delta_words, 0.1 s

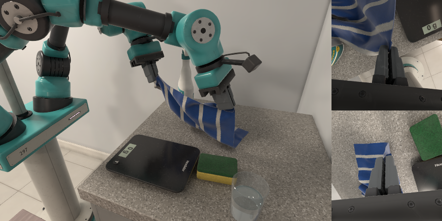R 144 229 461, 40 91 -8, -56 18 -81, 2. L -47 204 607, 27 89 -36, -85 4 -53, 3. Camera 390, -2 47 88, 100 4 0

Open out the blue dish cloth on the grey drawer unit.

R left 4 up 50 near 3 tipaway 2 ccw 3 tipright 3 close 2 L left 15 up 42 near 10 tipnear 4 ccw 1 tipleft 6 open 2
